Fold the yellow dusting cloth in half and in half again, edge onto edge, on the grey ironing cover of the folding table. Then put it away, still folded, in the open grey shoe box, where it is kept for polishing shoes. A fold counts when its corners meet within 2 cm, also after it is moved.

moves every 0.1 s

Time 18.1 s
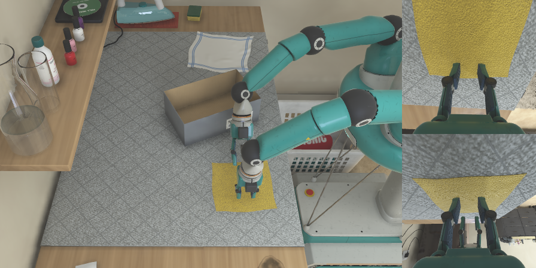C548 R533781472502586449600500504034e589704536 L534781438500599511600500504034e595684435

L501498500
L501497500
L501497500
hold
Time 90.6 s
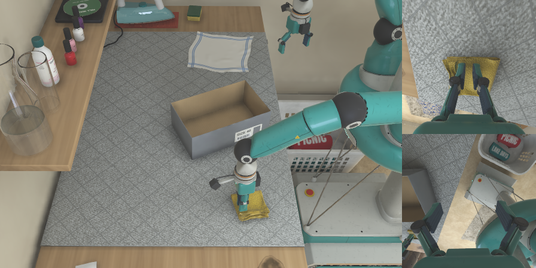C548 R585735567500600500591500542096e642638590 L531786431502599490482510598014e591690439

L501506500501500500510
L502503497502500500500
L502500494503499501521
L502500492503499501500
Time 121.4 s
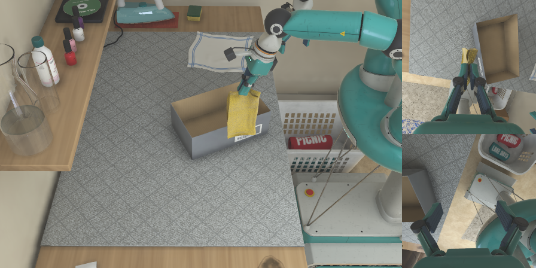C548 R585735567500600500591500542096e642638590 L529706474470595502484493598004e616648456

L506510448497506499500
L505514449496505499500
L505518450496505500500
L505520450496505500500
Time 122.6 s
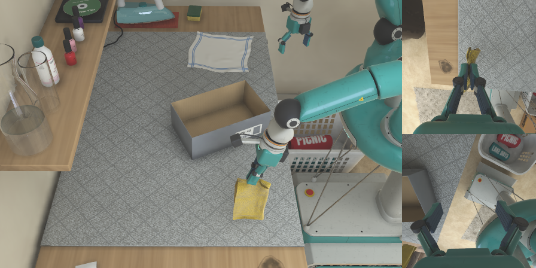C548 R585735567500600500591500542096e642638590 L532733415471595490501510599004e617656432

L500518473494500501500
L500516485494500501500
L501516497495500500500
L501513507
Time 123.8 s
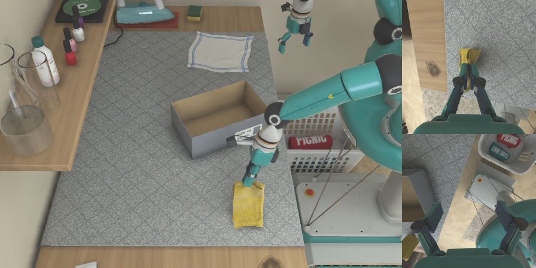C548 R585735567500600500591500542096e642638590 L532754431472593478501524597004e609660439

L500528532498500498500
L500529531498500498500
L500529529498499498500
L500529527498499499500
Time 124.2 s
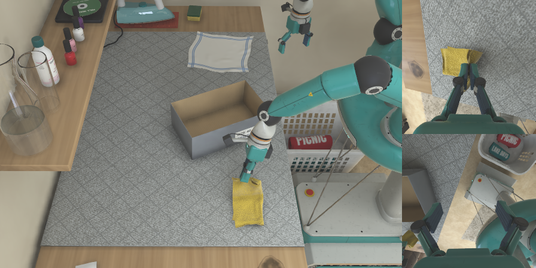C548 R585735567500600500591500542096e642638590 L532769446475593474501527596004e601667446

L500527526498500499500
L500522526499500498500
L500517526499499498500
L501512525499499498500
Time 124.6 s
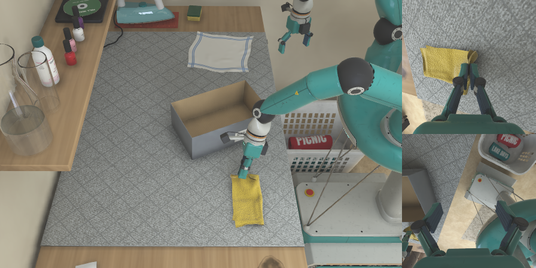C548 R585735567500600500591500542096e642638590 L532778457478593472501529596004e594673453

L500507524
L500502521
L500500516
L500499509
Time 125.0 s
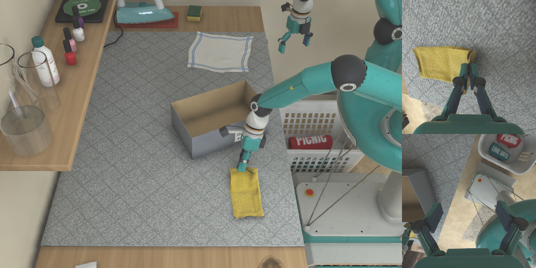C548 R585735567500600500591500542096e642638590 L532780465479593471501530596004e592676459

L501499503
hold
hold
L500493497505500500500
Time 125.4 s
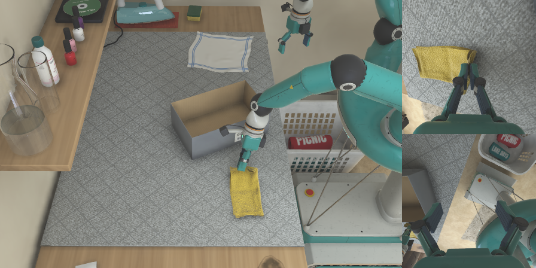C548 R585735567500600500591500542096e642638590 L532780465479594472501529596004e592676459

L500487493510499500500
L502483488514498500500
L503483485517498500500
L502484481518499499500
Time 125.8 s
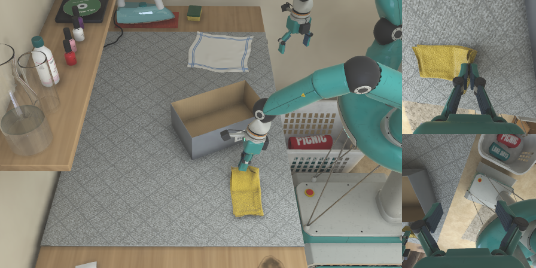C548 R585735567500600500591500542096e642638590 L533774461479597489499511599004e597670450

L502485477519499499500
L502488473519498499500
L502491471519497499500
L502495470518498499500
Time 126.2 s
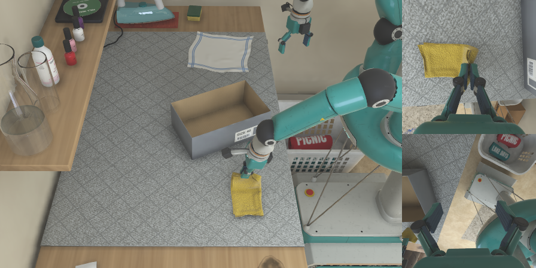C548 R585735567500600500591500542096e642638590 L533769448481597518495481598004e602670437

L502498468518498501500
L503503468518498502500
L503507468518498502500
L502512471516499501500
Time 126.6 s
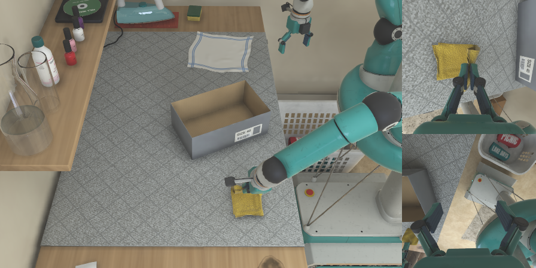C548 R585735567500600500591500542096e642638590 L534772434479589542493456590004e604677425

L501515474515499500500
L501518478514499500500
L502518481513498501500
L502517486511499502500
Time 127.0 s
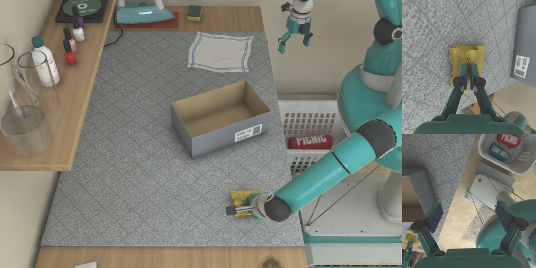C548 R585735567500600500591500542096e642638590 L534779425478579558491439579004e603693417

L501516490508499502500
L501514493506500501500
L501511495504500500500
L501506497
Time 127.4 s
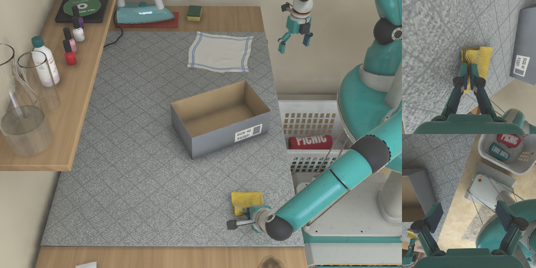C548 R585735567500600500591500542096e642638590 L534785423477573564492433574004e602704414

hold
hold
L500496503
L500494505500500500514
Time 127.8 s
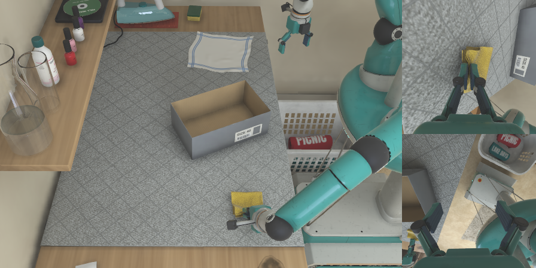C548 R585735567500600500591500542096e642638590 L534785423477573564492433574004e602704414

hold
hold
hold
hold
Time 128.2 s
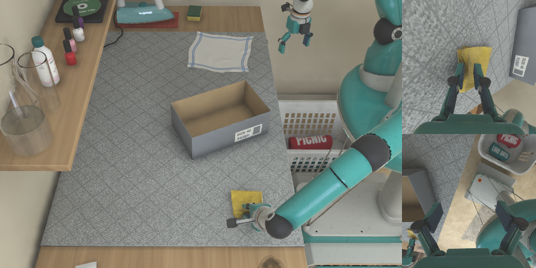C548 R585735567500600500591500542096e642638590 L534784424477573564492433574018e602703414

hold
L500498499
L500493495498500500500
L501488491496500500506
L501484490492501499500
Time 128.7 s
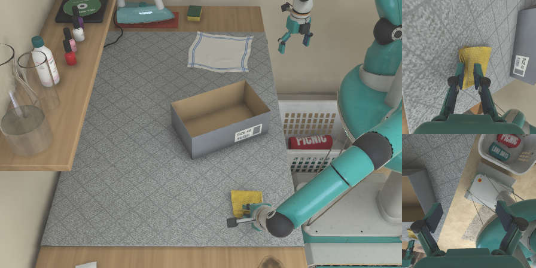C548 R585735567500600500591500542096e642638590 L534781421477576561492436577018e603701414

L502486492488503498515
L501488496484504498500
L502490500483504499519
L502493502482505499500
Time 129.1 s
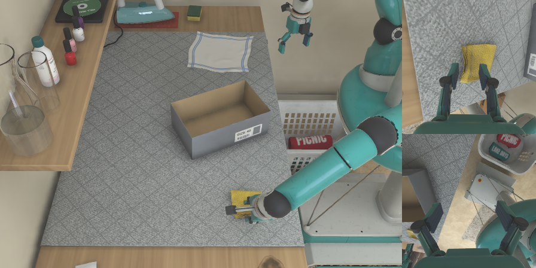C548 R585735567500600500591500542096e642638590 L535777420482588543495455589042e603690417

L502497503482505499500
L501500505482504499500
L501500505484503499500
L501499503490502500500
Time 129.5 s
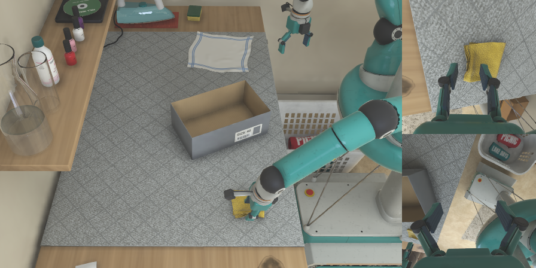C548 R585735567500600500591500542096e642638590 L535777422484596522501478598042e603682423

hold
hold
hold
L500506503498501498496
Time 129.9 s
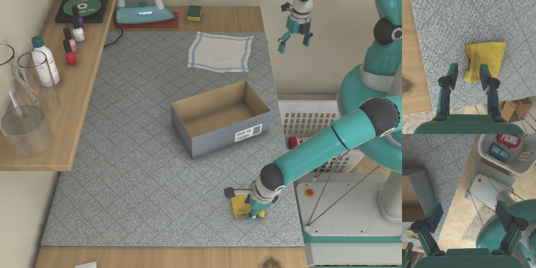C548 R585735567500600500591500542096e642638590 L535778422484597520501480598042e603681424

L499513505496501497494
L498518507496501496500
L498518506496500497500
L500516504497500498500
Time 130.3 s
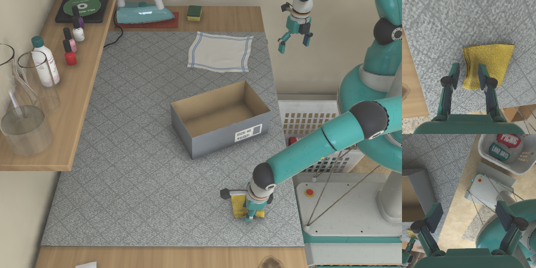C548 R585735567500600500591500542096e642638590 L534785424490598515501485599036e599686426

L500512502499500500490
L501507502500500500500
L501502504500500500485
L501502508
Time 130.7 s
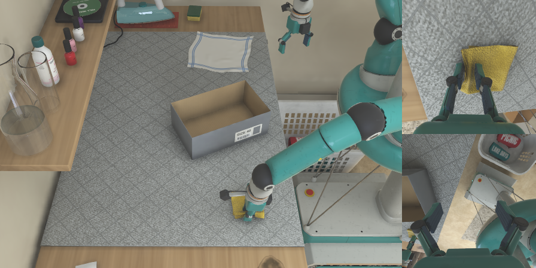C548 R585735567500600500591500542096e642638590 L535788425490599514501486599017e598687427

L500502509500500500478
L500502508
L500502506501500500500
L501502504
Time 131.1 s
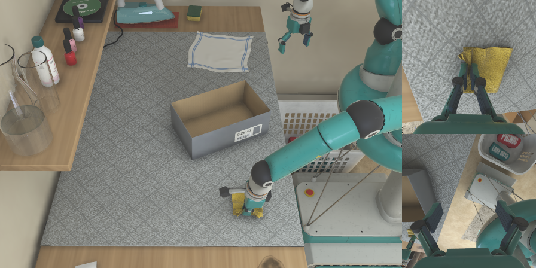C548 R585735567500600500591500542096e642638590 L534788428489598514501486599005e597687428

hold
L502498502
L502493502500500501500
L501488502
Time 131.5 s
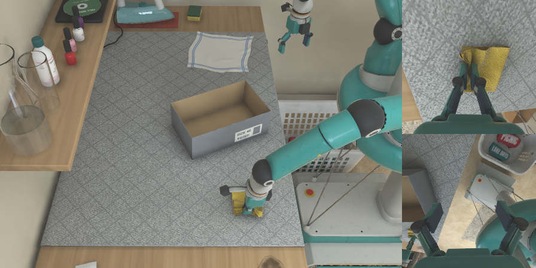C548 R585735567500600500591500542096e642638590 L535787428489598514501486599005e598686428

L501484503500500501500
L500488502
hold
hold
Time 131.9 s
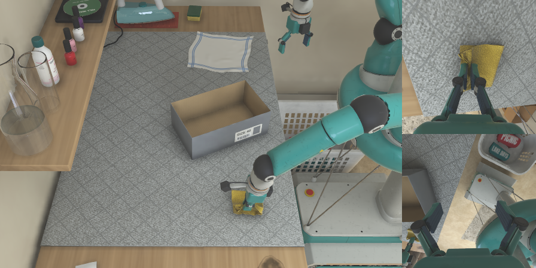C548 R585735567500600500591500542096e642638590 L534783429488598514501486599005e599683428

hold
L501503497500500498500
L501507495500500497517
L500506495500501497500
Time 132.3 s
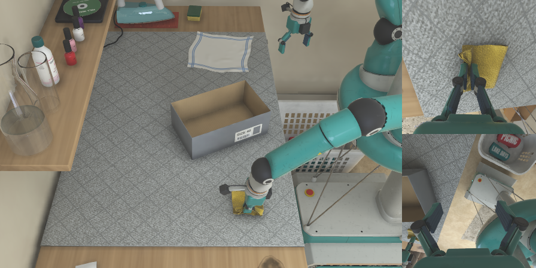C548 R585735567500600500591500542096e642638590 L535786428491599514501486599005e598685428

L500501496499501497540
L500497497498500497540
L500497498497500497539
L500498499497500497500
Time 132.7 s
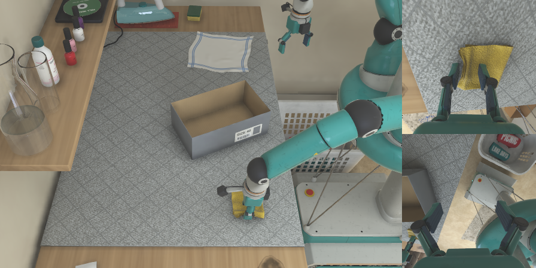C548 R585735567500600500591500542096e642638590 L534785426496599511501489599043e596687429

L500500500498501498500
L500503501499500499500
L500507500
L500508500
